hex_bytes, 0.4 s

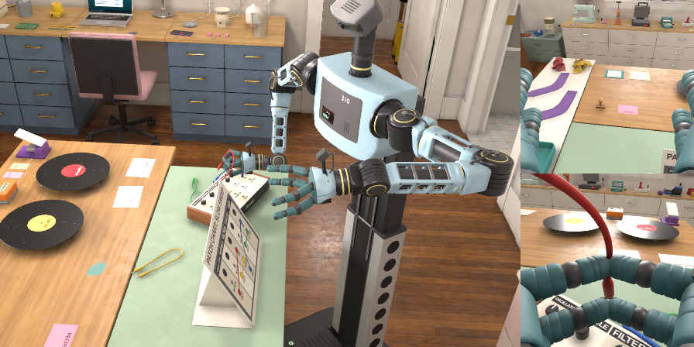R -123 1186 1900, -100 4 -5, -5 -6 100, 0, tips 19 -4 109, 19 7 110, -19 6 109, -19 -4 109. L 53 744 1079, -99 15 -6, -6 0 100, 112, tips 19 66 131, 19 -66 131, -19 -66 131, -19 66 131. Base. Camera 1374, 1 54 84, 100 -2 0

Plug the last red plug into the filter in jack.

75183377952B68D8C6FFF800800800800800800800800800800800800800800800800800800000800800800800800800800800800800800800800800800
